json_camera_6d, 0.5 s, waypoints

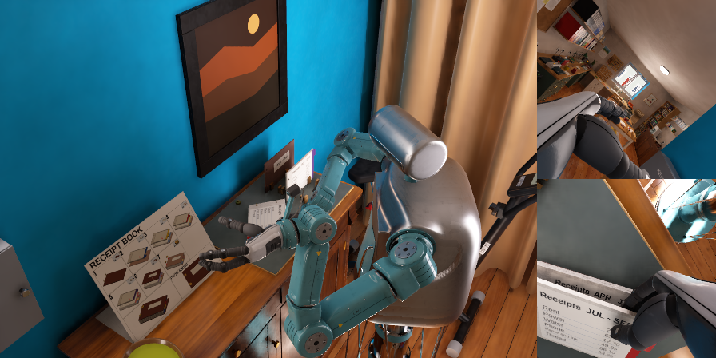R 48 171 1925, -87 6 49, 28 88 39, 11, tips 15 33 124, 21 58 125, 3 59 125. L -110 123 1072, -97 -12 21, 24 -58 78, 96, tips 15 12 123, 21 -106 124, 4 -106 125. Base. Camera 1339, -3 -81 -59
{"right": {"position": [0.048, 0.171, 1.925], "rotation": [0.405, -0.470, 0.785, 0.276, 0.881, 0.385], "gripper": 0.011, "thumb": [0.015, 0.033, 0.124], "index": [0.021, 0.058, 0.125], "middle": [0.003, 0.059, 0.125]}, "left": {"position": [-0.110, 0.123, 1.072], "rotation": [-0.031, -0.806, -0.591, 0.243, -0.580, 0.778], "gripper": 0.096, "thumb": [0.015, 0.012, 0.123], "index": [0.021, -0.106, 0.124], "middle": [0.004, -0.106, 0.125]}, "base": [0.000, 0.000, 0.000]}

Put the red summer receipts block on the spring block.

{"right": {"position": [0.067, 0.214, 1.866], "rotation": [0.401, -0.474, 0.784, 0.356, 0.869, 0.344], "gripper": 0.034, "thumb": [0.015, 0.024, 0.124], "index": [0.021, 0.069, 0.125], "middle": [0.004, 0.077, 0.124]}, "left": {"position": [-0.111, 0.123, 1.071], "rotation": [-0.031, -0.806, -0.591, 0.243, -0.580, 0.777], "gripper": 0.096, "thumb": [0.015, 0.012, 0.123], "index": [0.021, -0.106, 0.124], "middle": [0.004, -0.106, 0.125]}, "base": [0.000, -0.001, -0.001]}
